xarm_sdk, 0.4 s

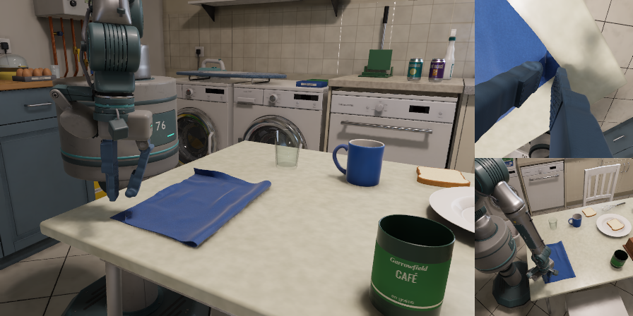R 362 -338 51, -4 -4 -100, -82 -58 6, 16. Camera 852 -750 294, -49 83 -28, 86 51 1
arm.set_servo_cartesian([361.8, -338.4, 51.3, 176.7, -0.3, -54.7])
arm.set_gripper_position(148)

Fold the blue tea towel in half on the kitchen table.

arm.set_servo_cartesian([392.5, -307.9, 37.1, 179.9, -0.1, -57.9])
arm.set_gripper_position(119)
